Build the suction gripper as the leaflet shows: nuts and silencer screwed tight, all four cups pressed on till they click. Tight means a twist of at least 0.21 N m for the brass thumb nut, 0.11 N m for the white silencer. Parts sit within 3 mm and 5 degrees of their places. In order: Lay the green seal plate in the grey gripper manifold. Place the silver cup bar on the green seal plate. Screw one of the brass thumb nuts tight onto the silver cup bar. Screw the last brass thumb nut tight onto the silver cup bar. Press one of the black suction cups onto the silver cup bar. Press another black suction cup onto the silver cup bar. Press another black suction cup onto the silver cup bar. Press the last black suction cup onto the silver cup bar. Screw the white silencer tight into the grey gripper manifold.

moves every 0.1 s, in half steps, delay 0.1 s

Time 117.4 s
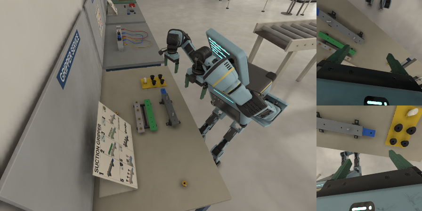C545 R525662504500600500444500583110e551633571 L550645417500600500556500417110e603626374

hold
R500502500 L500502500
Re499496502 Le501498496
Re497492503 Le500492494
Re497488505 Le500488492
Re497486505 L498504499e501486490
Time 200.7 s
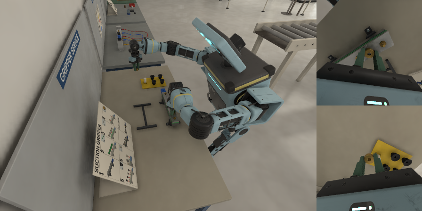C545 R456690546501600500566500575025e530648559 L527703431500600500427500432025e547642357

L500498500500604500500e500502500
L500498500500604500500
L500498500500606500500
L500498500500606500500e500500500
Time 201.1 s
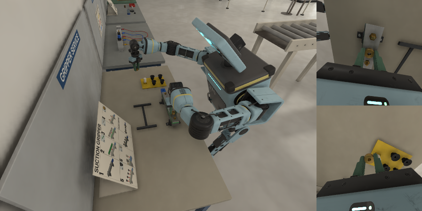C545 R456690546501600500566500575025e530648559 L527704431500600500400500503025e547643356

L500498500500606500500
L500498500500606500500
L500498500500606500500
L502498500500604500500e500498502
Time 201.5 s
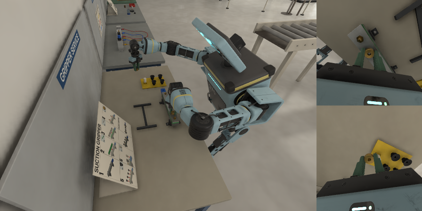C545 R456690546501600500566500575025e530648559 L527704431500600500431500572025e547644356

L500500500500582500500
L500500500500558500500
L500500500500546500500
L500498500500542500500
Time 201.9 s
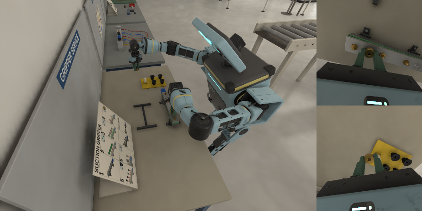C545 R456690546501600500566500575025e530648559 L527704431500600500482500598025e547644356

L500500500500490500500
hold
hold
hold
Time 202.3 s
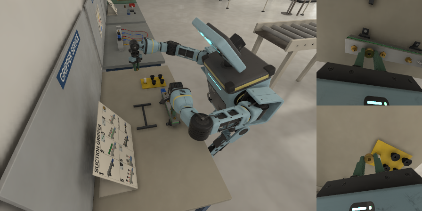C545 R456690546501600500566500575025e530648559 L527704431500600500479500598025e547645356

hold
L500500500500496500515
hold
hold
hold
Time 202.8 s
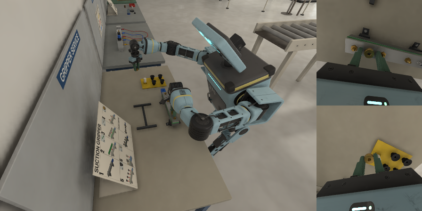C545 R456690546501600500566500575025e530648559 L527704431500600500477500597040e547645356

R506500493500494500500 L500494500
R524500472500478500500 L500474498
R546500448500460500500 L505456487
R562498427500446500500 L518450453e524468456
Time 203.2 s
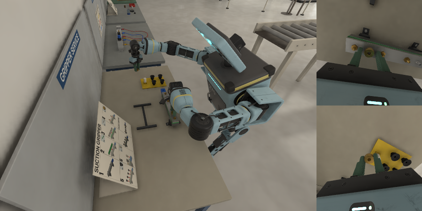C545 R459691542500600500557500582025e533649563 L527700430500600500477500597040e547642355

R573498415498436500500 L530454418e543472423
R579498408498430498500 L537464391e562482403
R581498407500426498500 L541476382e578490394
R581498409500426500500 L541480382
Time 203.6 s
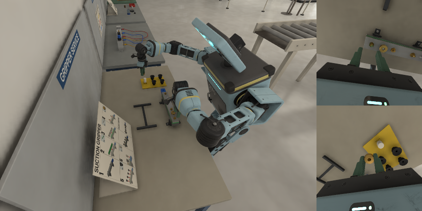C545 R476690522500600500506500600025e537650567 L534691409499600500477499597040e560638336

R581500409498426500500 L541480382
R581502409498428498500 L539482382
R581500407498428498500 L537482381
R582500405500426498500 L540482380e619504431
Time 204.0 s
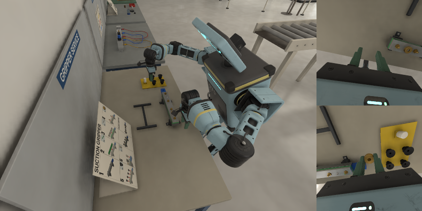C545 R491690505500600500460500592025e535651565 L541687387500600501477499597040e581639317

R581500407500426500500e471500463 L542480380e622504444
R581500409500426500500e468498456 L541480382e619508458
R578504412498428500500e467502446 L541480384
R571512417498434498500e467508444 L539482386
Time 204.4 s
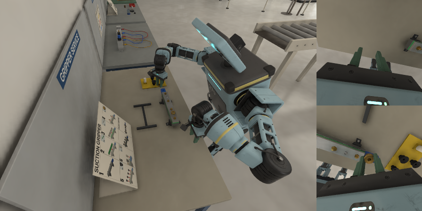C545 R510691483499600500415499552025e528651556 L551682358500600501477499597040e607641307

R558522430500446498500 L537486395
R535534458500466500500 L530486416
R515538485498486500500 L520490443
R504524499498496500500 L510494471
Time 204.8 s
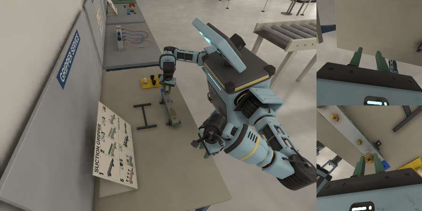C545 R519697473500600500404500527025e525655549 L557680340500600501477499597040e624643305

L502498492
R498500500
hold
hold
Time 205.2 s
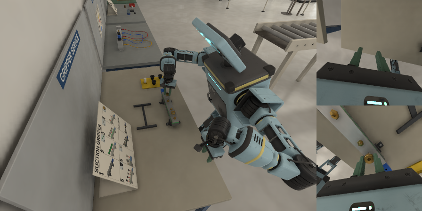C545 R519698473500600500404500526025e525656549 L557679339500600500477500597040e624643305

hold
hold
L500502500
hold
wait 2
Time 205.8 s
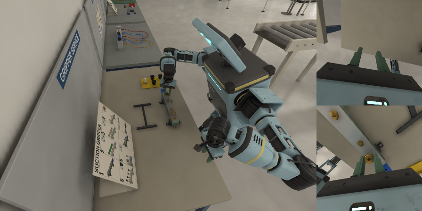C545 R519698473500600500404500526025e525656549 L557680339500600500477500597040e624644305

hold
R498500502
R498502502
R498508502
R500510502
R500512500
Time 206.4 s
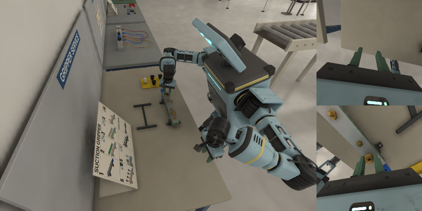C545 R518700473500600500404500526025e525656549 L557680339500600500477500597040e624644305

R500512500
R500512500
R500510502
R500510502
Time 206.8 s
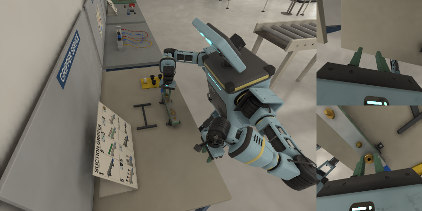C545 R518702473500600499404500526025e525658549 L557680338500600500477500597040e624644305

R500512502
R500512502
R500500502
hold
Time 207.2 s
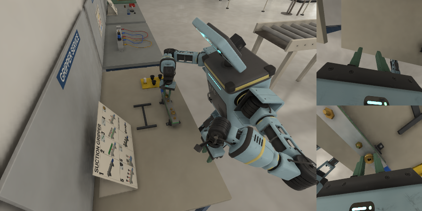C545 R518702473500600500404500526025e525658549 L558680338500600500477500597040e624644305

hold
hold
hold
hold
R500500502502546500500
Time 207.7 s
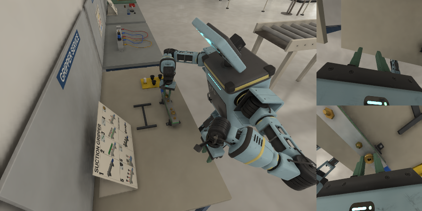C545 R518702473500600499404500526025e525658549 L557680338500600500477500597040e624644305

R500500502502594500500
R500500502500618500500
R500500502500620500500
R500500502500620500500
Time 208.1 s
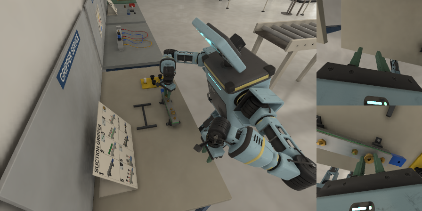C545 R518703473500600500450500587025e525659549 L557680338500600500477500597040e624644305

R500500502500620500500e500500502
R500500502500620500500
R500500502500620500500
R499500504500620500500
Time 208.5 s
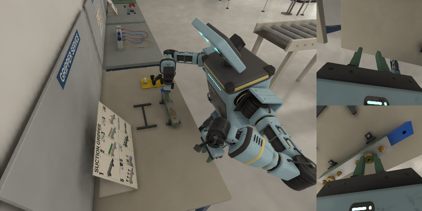C545 R518703473500600500546500589025e525660549 L557680338500600500477500597040e624644305

R499500504500620500500
R499500504500620500500e502500502
R499500504500620500500
R499500504500620500500
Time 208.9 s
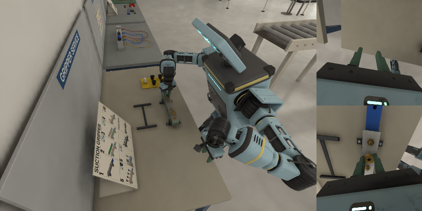C545 R518703473500600500598500520025e525661549 L557680338500600500477500597040e624644305

R499500504500620500500
R499500504500622500500
R499502504500622500500
R499502504500620500500e502502502
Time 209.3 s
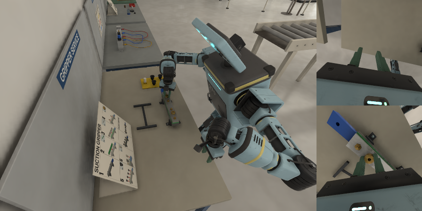C545 R518703473500600500584500445025e526663548 L557680338500600500477500597040e624644305

R499502504500620500500
R499502504500620500500
R501502504500622500500
R501502504500622500500
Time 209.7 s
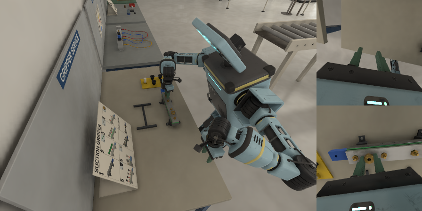C545 R518703473500600500499500400025e526664548 L557680338500600500477500597040e624644305

R501500504500622500500
R501502504500622500500e502502500
R499502504500620500500
R499502504500622500500
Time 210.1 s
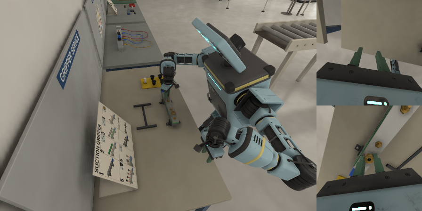C545 R518703473500600500421500438025e526665548 L557680338500600500477500597040e624643305

R499500504500616500500
R499500504500576500500
R499502504500530500515
R499502504500506500510
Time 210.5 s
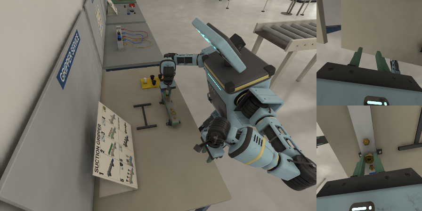C545 R518703473500600500402500479038e526667548 L557680339500600500477500597040e624644305

hold
hold
R502498498500494500500e498490500
R502498498500456500500e495470505
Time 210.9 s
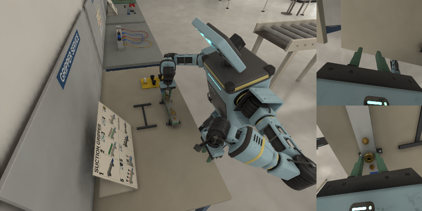C545 R518703473500600500403500478035e526666548 L557680339500600500477500597040e624644305

R500500500500412500500
R498500500500392500500
R500500500500388500500e500490502
R500500500500386500500
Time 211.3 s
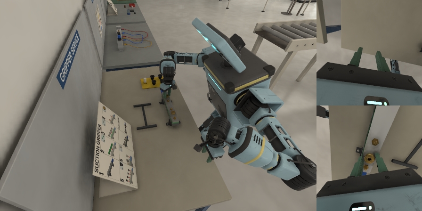C545 R518703473500600500451500413035e526662549 L557679339500600500477500597040e624644305

R500500500500386500500
R500500500500386500500
R500500500500386502500
R500500500500384500500
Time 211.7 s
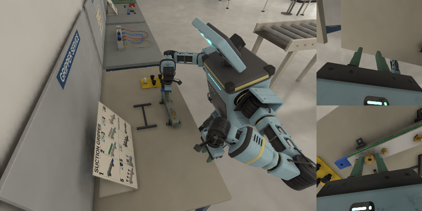C545 R518703473500600500523500403035e526661549 L557680339500600500477500597040e624644305

R500500500500386500500e500490502
R500500500500386500500
R500500500500386500500
R500500500500386500500
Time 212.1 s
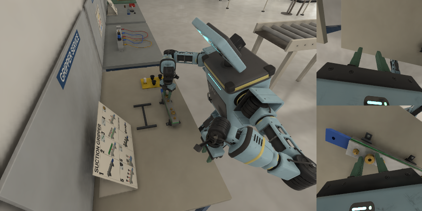C545 R518703473500600500592500461035e525660549 L557680339500600500477500597040e624643305

R500500500500386500500
R500500500500384500500
R500500500500386500500e500490502
R500500500500386500500
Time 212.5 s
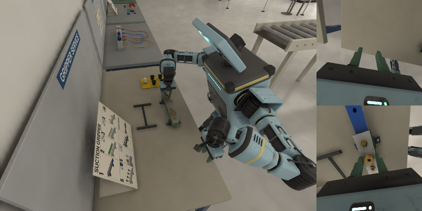C545 R518703473500600500590500544035e525659549 L557680339500600500477500597040e624643305

R500500500500386500500
R500500500500386500500
R500500500500386500500
R500500500500386500500
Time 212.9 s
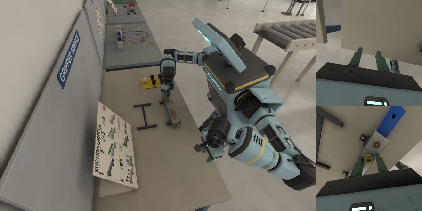C545 R518703473499600500537500593035e525658549 L557680339500600500477500597040e624643305

R500500500500386500500e500492502
R500500500500386500500
R500500500500386500500
R500500500502386500500
